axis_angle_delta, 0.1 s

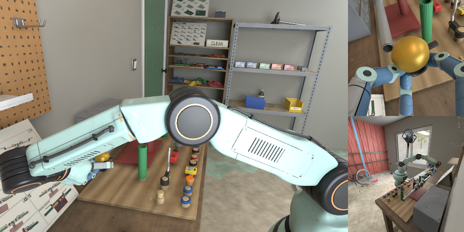R 582 -29 1027, -13 -87 -48, -67 43 -60, 19, tips 0 -8 144, 31 18 146, -8 4 144. Base. Camera 262 506 1410, 16 -93 -34, -98 -18 5

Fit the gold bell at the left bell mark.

position: 0.1 -0.1 0.0; rotation: -0.19 -0.91 -0.36 0.2; gripper: 0.4; thumb: 0.2 0.5 -0.2; index: -2.4 -1.3 -1.1; middle: 1.1 0.2 -0.4
